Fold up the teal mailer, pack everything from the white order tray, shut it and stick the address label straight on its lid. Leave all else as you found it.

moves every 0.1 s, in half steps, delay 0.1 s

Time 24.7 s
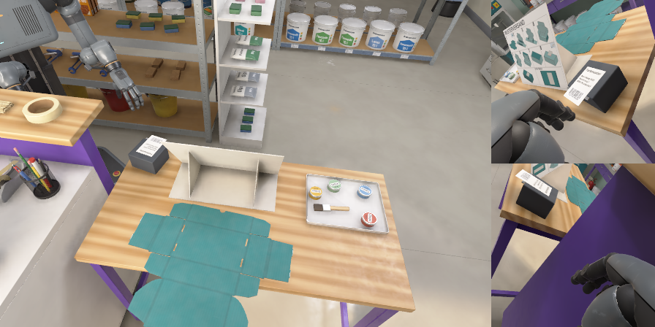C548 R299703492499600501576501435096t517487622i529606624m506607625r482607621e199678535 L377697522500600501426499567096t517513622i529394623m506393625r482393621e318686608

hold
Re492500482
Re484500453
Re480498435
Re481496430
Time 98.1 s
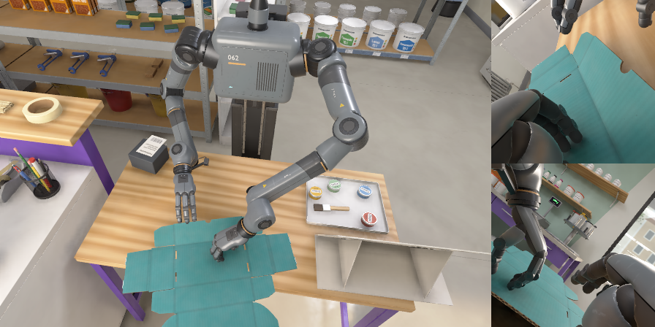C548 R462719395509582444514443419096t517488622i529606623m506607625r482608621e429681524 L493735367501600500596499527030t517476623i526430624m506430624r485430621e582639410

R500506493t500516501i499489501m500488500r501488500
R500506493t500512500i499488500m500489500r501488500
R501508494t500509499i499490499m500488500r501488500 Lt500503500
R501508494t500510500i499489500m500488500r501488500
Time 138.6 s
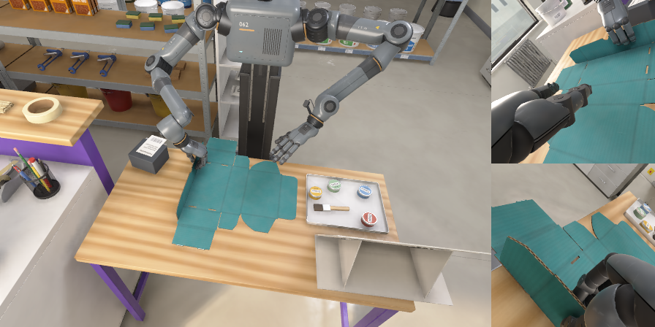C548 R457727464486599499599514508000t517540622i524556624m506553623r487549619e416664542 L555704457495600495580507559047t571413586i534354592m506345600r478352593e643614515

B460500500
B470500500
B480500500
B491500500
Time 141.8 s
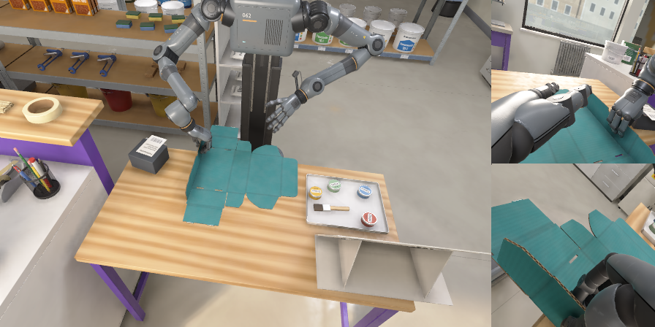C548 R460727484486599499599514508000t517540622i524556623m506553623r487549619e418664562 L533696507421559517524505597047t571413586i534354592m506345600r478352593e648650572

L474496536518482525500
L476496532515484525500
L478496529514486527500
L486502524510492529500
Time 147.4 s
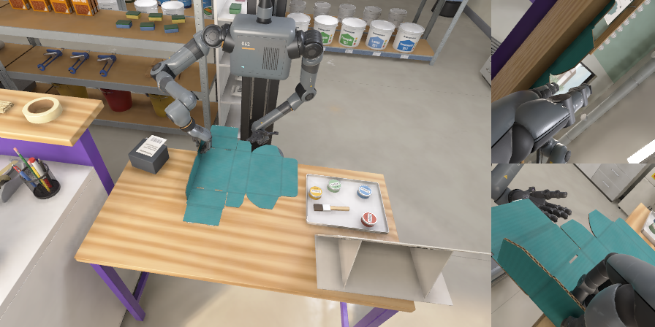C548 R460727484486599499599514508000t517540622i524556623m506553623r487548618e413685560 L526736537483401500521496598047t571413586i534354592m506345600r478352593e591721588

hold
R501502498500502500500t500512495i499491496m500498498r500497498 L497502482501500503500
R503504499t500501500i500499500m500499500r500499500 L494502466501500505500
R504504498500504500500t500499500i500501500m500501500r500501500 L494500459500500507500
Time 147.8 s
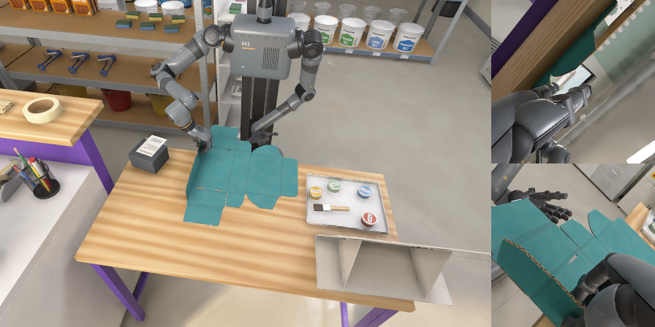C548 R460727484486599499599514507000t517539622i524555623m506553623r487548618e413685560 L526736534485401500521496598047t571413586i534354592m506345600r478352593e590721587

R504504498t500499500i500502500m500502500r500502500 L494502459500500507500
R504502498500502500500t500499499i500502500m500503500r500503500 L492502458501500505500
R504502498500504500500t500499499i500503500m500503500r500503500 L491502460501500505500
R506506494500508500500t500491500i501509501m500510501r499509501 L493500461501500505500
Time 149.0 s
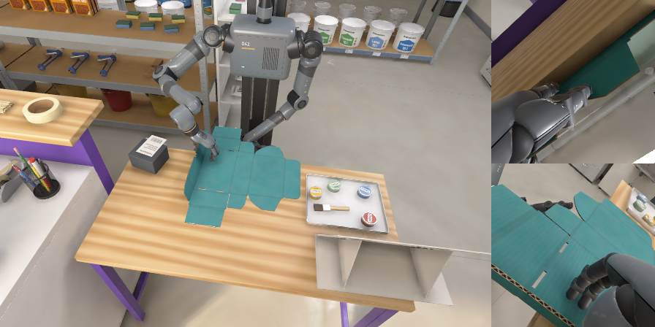C548 R464732481486599502598515489050t517513623i527580625m506580624r484580621e415688560 L522735510497400498521497598047t571413586i534354592m506345600r478352593e578723572

hold
Lm500498497
Lm500497496
Rt500501501 Lm500498496
R502504501499502497500 L504500498m500498498
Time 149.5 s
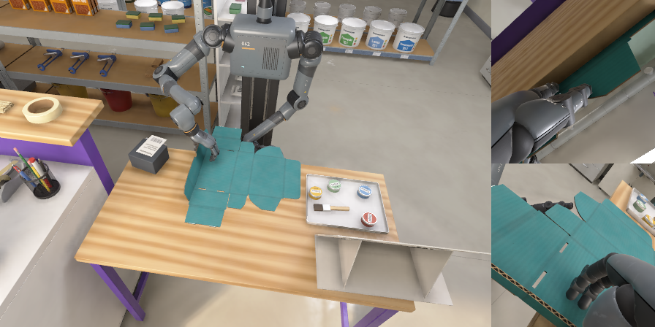C548 R465732481486599502598515490050t517513623i527580625m506580624r484580621e415688560 L522735510497400498521498598047t571413586i534354592m506344598r478352593e578723571

R503508499499502495500 L508498495
R504508498498500492500 L509498496500502500500
R504510498498500492500 L509498496
R504512498498502492500 L509498496
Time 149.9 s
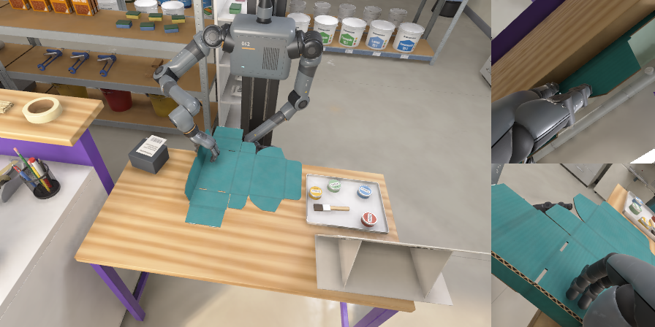C548 R465733480490600501599510489049t517514624i527580625m506580624r484580621e415689561 L524735509497400498522498598048t571413586i534354592m506343597r478352593e579723571

R504512498500502493500 L509498496
R504512498500500496500t500500499 L506500497
hold
Ri500504500
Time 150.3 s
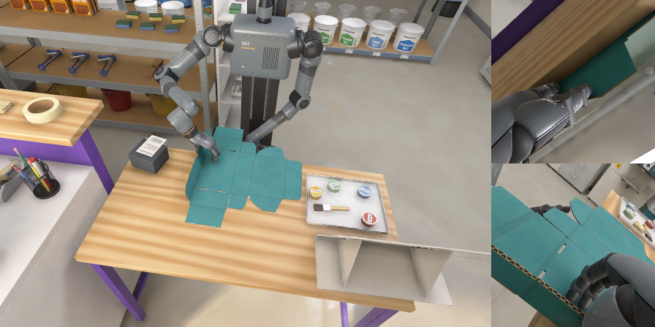C548 R466734480495600500599505488047t517514624i526577624m506579624r484580621e416690562 L525734509497400499522498598048t571413586i534354592m506343597r478352593e581723571

Ri500505501m500501501
Ri501506501m500502501
Ri501507501
L499500497
Ri501508501 L500500496
Ri501509501m500503501
hold
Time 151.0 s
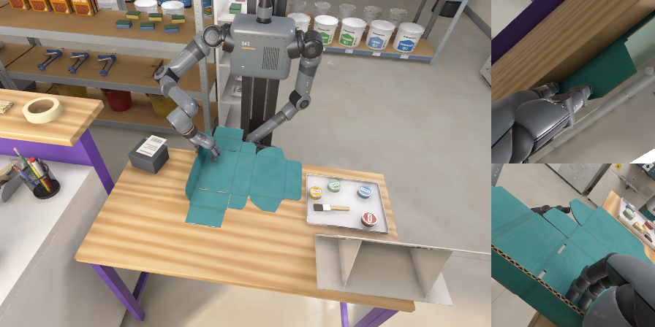C548 R466734480496600500599504488048t517514623i526577625m506579624r484580621e416690562 L525734509497400499522498598048t571413586i534354592m506343597r478352593e581723571

Ri501509500
Ri501509500
Ri501509500 L499496497500500493500
L498486499499500483500
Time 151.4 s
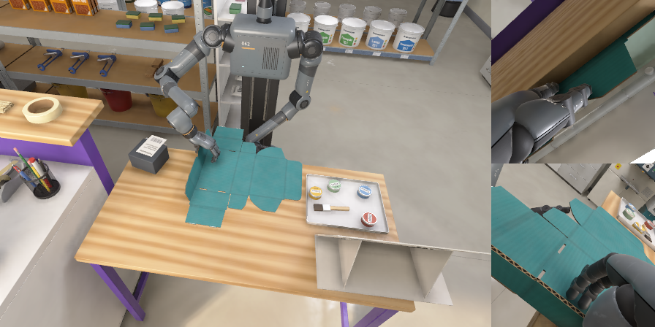C548 R466734480496600500599504488050t517514623i527581625m506580625r484580621e416690562 L525734509496400499522498598048t571413586i534354592m506343597r478352593e581723571

L498478499498500476500
L498478499495500474500m500501502
L497480498495502474500
Ri500505500 L494480499495500474500
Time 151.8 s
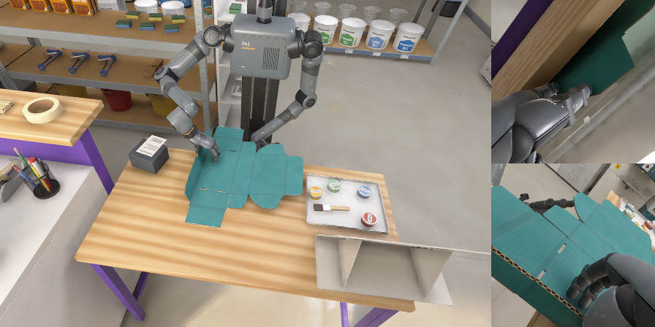C548 R466734480496600500599504488050t517514623i527582625m506580625r484580621e416690562 L524730509478402500521496598048t571413586i534354592m506342595r478352593e590723574

L491480499496500472500m500502503
Ri500504501m500503501 L493480500496502472500m500502503
Rt500500501 L493480500495502474500t500501501i500501501
L491482499495500474500
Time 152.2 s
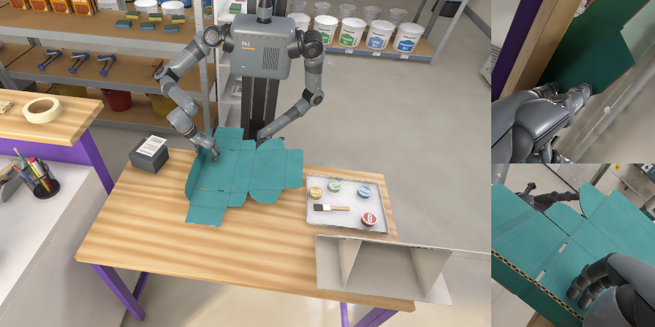C548 R466733480496600500599504488050t517514623i527581625m506580625r484580621e416690562 L522726509458409503520493598048t571413586i534353592m506343597r478352593e599721577

Rm500503500 L488482500495500474500m500502503
L488484500495502474500
L488484500495502474500i500502502m500502502
L487484499495502474500
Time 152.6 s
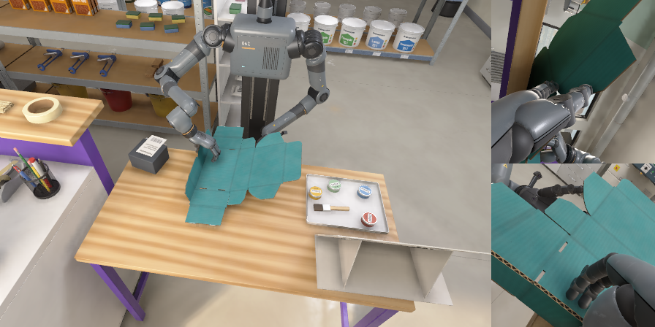C548 R466733480497600500599503488051t517513624i527580625m506581625r484580621e416690562 L519723509441420505519492598048t571413587i534353591m506344598r478352593e606719580

L484484500493502473500i500502503m500502501
Rt500500499m500501500 L484484500495502474500m500500498
L482484499496502472500t499499499m500499497
Rm500500501 L479486499496502472500m500498496
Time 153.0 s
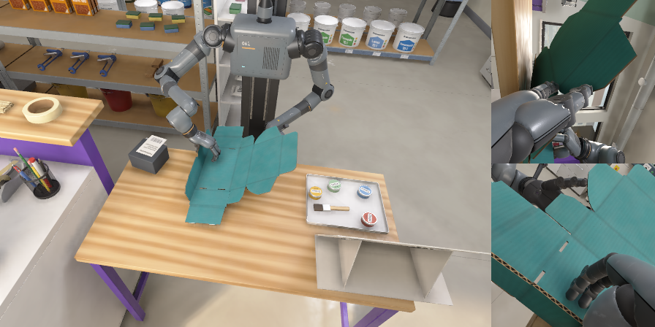C548 R467732480497600500599503488050t517513624i526579625m506582625r484580621e416690562 L516721510426434507516491598048t571414587i534354592m506345599r478352593e612716583

Ri501506500m500499500 L479488499495504474500m500497494
L479488499495504474500i500502503m500497494
L484490500496504479500m500497493
Lm500497493
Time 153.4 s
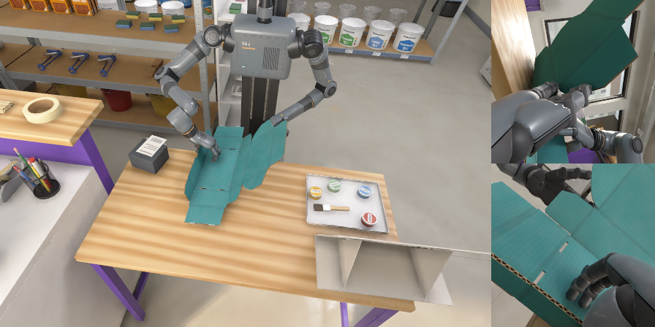C548 R467733480497600500599503488050t517513623i526579625m506581624r484580621e416690562 L512719510414450508515491599048t571413586i534353591m506343597r478352593e616713586

Li500503504m500497493
Rt500501501 L496500495m500497493
Ri501507501m500499501 Lm500500499
Rm500498501 L498502496498504499500i500504504m500501502
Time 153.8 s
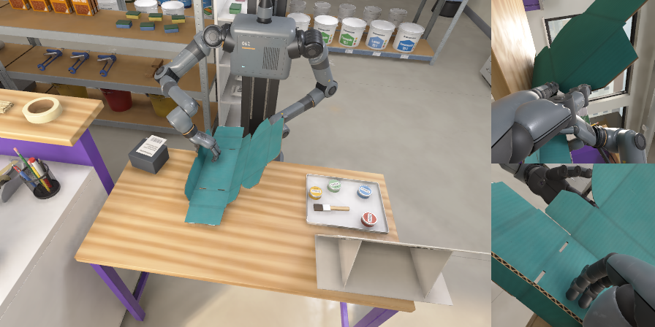C548 R467733480497600500599503488050t517513624i527579624m506581624r484580621e416690562 L511719511413452509515491598049t571413586i534353592m506341594r478352593e617713586

Ri501507500 L500506496495506497500m500502502
L499504495493506491500m500501501
L489498498494506483500t500499500m500501502
Rm500498500 L481492500495504476500i500503504
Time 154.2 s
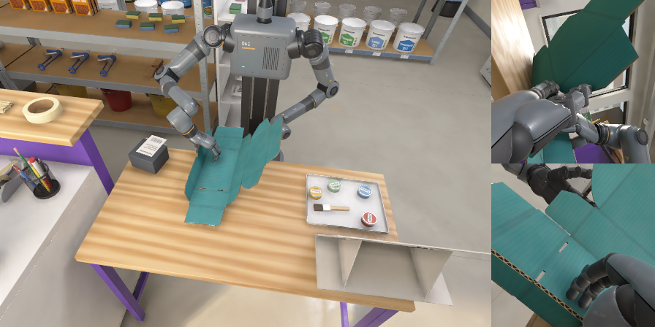C548 R467733480497600500599503488050t517514624i527580624m506581625r484580621e416690562 L511720510410457512516493598048t571413586i534355593m506343596r478352593e618712585

Rm500498500 L478494501495502474500
R496518502502502504500 L478496501495502474500
L479496499495504474500i500502503m500502503
Rt500500499i501506501m500498500 L479496499495504474500t500501500i500501502
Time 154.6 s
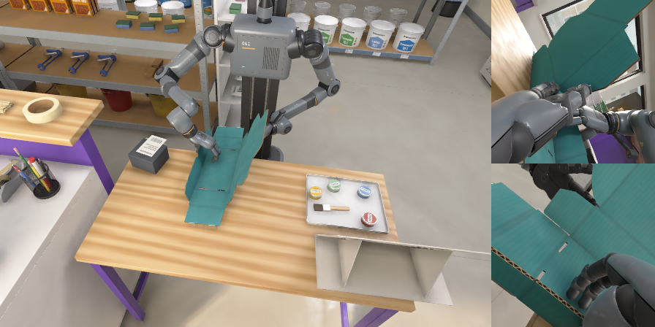C548 R467733480497600500599503488050t517514624i527580624m506580624r484580621e416690562 L508719511404476513515493599047t571412586i534355594m506342596r478352593e620711586

L480496502495502474500m500503503
L478498501496502475500
Rm500501500 L477498500495504474500t501501501m500503504
L477500500495504474500i500500501
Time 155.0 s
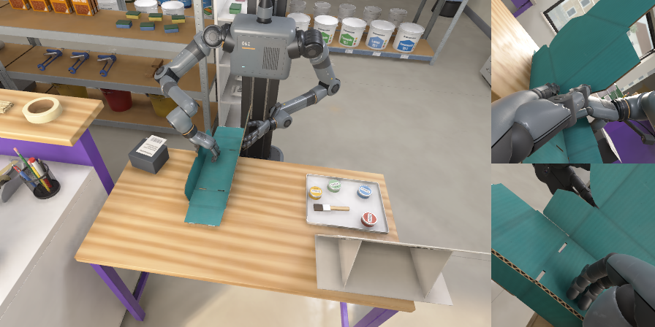C548 R466733480497600500599503488049t517514623i527581625m506578624r484580621e416690562 L504720512401497513514492599047t571413586i534355594m506343595r478352593e620711587

Ri500505501 L478500501496502475500
R499514502 L478500501494502475500i500500499m500504505
L478502501494504475500t500500499i500499498
Ri500505500 L478504501495504474500i500498497e501506466
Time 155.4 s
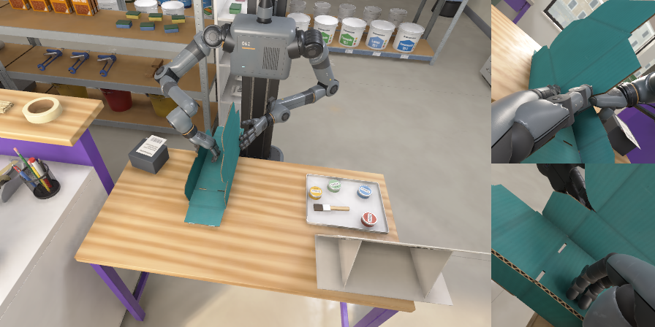C548 R466733480496600500599504488050t517514623i527581625m506580624r484580621e416690562 L500721512402517513512493599047t571413587i533356596m506343597r478352593e618712587

L477504503495504474500i501496495e498508464
Ri500504500 L482506503496504479500i501496494
hold
Ri500503500 L493502500i500499498
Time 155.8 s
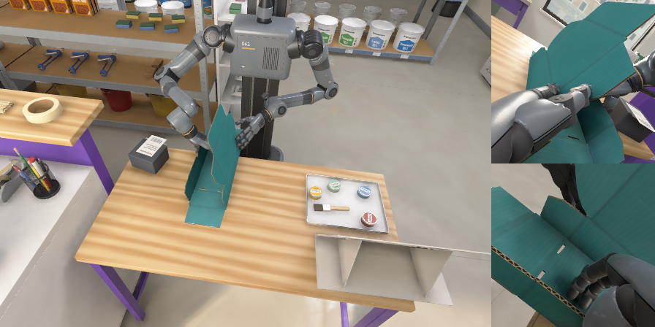C548 R466734480496600500599504488050t517514623i527581625m506580624r484580621e416691562 L497722512407534512511494599048t571413586i534354593m506344597r478352593e617713583

Li500499499
hold
Ri500502500 Li500498498
L493504500500504496500i500500499
